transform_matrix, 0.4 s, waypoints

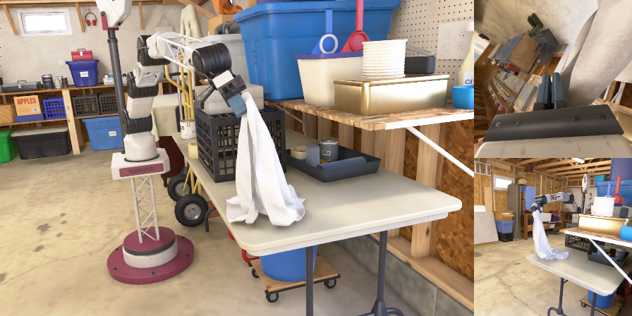R 288 -1283 1119, 24 -66 -71, 42 73 -54, 3. Camera -3 -2274 1270, 25 93 -27, 96 -28 -6
matrix: -0.876 0.419 0.239 0.288 0.168 0.730 -0.663 -1.283 -0.452 -0.540 -0.710 1.119; gripper: 0.003

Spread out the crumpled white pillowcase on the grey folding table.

matrix: -0.889 0.393 0.233 0.284 0.151 0.734 -0.662 -1.281 -0.432 -0.554 -0.712 1.124
